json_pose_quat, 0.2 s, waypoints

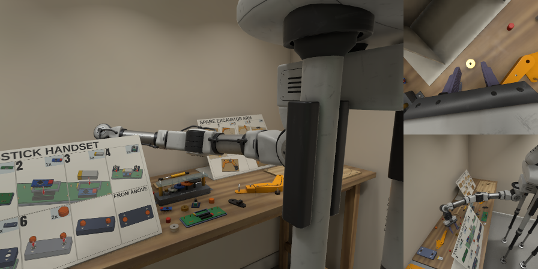R 726 425 58, -44 25 -86, 50 87 0, 46. Base. Camera -88 438 379, 87 -46 -17, -47 -88 -3
{"arm": {"position": [0.726, 0.425, 0.058], "rotation": [0.254, -0.247, -0.932, -0.068], "gripper": 0.046}, "base": [0.000, 0.000, 0.000]}

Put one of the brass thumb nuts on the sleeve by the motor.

{"arm": {"rotation": [0.253, -0.248, -0.932, -0.069]}}
